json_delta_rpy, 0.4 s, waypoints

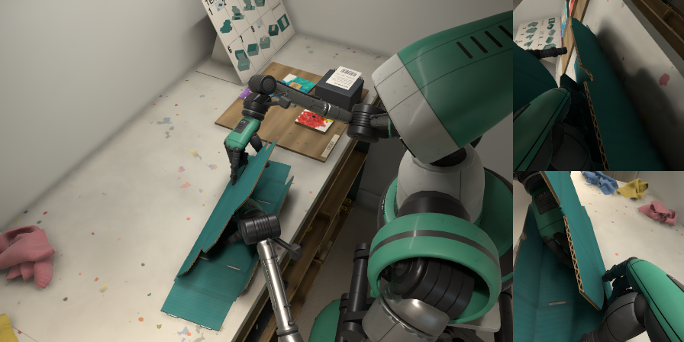R 466 -145 61, -30 21 -93, 56 83 1, 64, tips 15 -6 125, 13 102 125, 6 44 74, -10 40 66, -21 39 59. L 456 9 13, 53 -4 -85, 1 100 -4, 44, tips 8 -7 123, 15 -89 124, 6 -44 74, -10 -40 66, -21 -39 60. Base. Camera 230 690 906, 18 -69 -70, -96 -28 2

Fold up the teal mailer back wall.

{"right": {"position": {"x": -1.8, "y": 0.2, "z": -4.7}, "rotation": {"roll": -0.2, "pitch": 0.7, "yaw": 0.7}, "grip": 0.63, "thumb": {"thumb_x": -0.1, "thumb_y": -0.1, "thumb_z": 0.2}, "index": {"index_x": 4.9, "index_y": -7.2, "index_z": 2.0}, "middle": {"middle_x": 0.5, "middle_y": -0.8, "middle_z": 0.1}, "ring": {"ring_x": 0.0, "ring_y": 0.0, "ring_z": 0.1}, "little": {"little_x": 0.3, "little_y": 0.0, "little_z": -0.7}}, "left": {"position": {"x": 3.8, "y": 0.1, "z": -18.0}, "rotation": {"roll": 1.5, "pitch": 1.9, "yaw": 0.2}, "grip": 0.49, "thumb": {"thumb_x": 4.8, "thumb_y": -2.0, "thumb_z": 1.1}, "index": {"index_x": 5.1, "index_y": -9.0, "index_z": 0.0}, "middle": {"middle_x": 0.0, "middle_y": 0.0, "middle_z": 0.1}, "ring": {"ring_x": 0.0, "ring_y": -0.1, "ring_z": 0.1}, "little": {"little_x": 0.3, "little_y": -0.7, "little_z": 0.0}}}
